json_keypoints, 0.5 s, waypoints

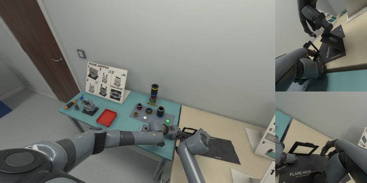R 527 -225 64, 15 -11 -98, 82 -54 18, 33, tips 18 12 110, 27 80 111, 6 44 75, -13 40 67. L 549 -117 -10, 17 -28 -94, -46 82 -33, 0, tips 35 -77 95, 30 -110 121, 6 -40 65, -13 -37 59. Base. Camera 128 26 730, 71 24 -66, 32 -95 0
{"right": {"points": [509.9, -211.7, 181.9, 505.6, -210.5, 59.1, 549.2, -239.0, 68.7], "thumb": [17.8, 12.5, 110.3], "index": [26.9, 79.9, 111.4], "middle": [5.6, 44.0, 74.7], "ring": [-13.1, 40.3, 66.5]}, "left": {"points": [528.3, -83.0, 102.9, 544.3, -108.5, -13.7, 553.5, -125.0, -7.1], "thumb": [35.3, -77.1, 94.6], "index": [29.5, -109.9, 120.6], "middle": [5.6, -40.4, 64.6], "ring": [-13.0, -37.2, 59.2]}, "base": [0.0, 0.0, 0.000]}

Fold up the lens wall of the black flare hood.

{"right": {"points": [545.4, -227.2, 154.2, 532.1, -214.4, 32.7, 566.5, -254.2, 36.2], "thumb": [16.9, 12.7, 110.3], "index": [26.7, 79.6, 111.8], "middle": [5.6, 43.5, 74.8], "ring": [-13.1, 40.3, 67.1]}, "left": {"points": [528.4, -83.5, 96.8, 542.2, -105.8, -20.7, 551.4, -122.5, -14.8], "thumb": [36.1, -77.3, 94.8], "index": [28.5, -100.2, 123.7], "middle": [5.6, -40.4, 64.5], "ring": [-12.9, -37.2, 59.3]}}
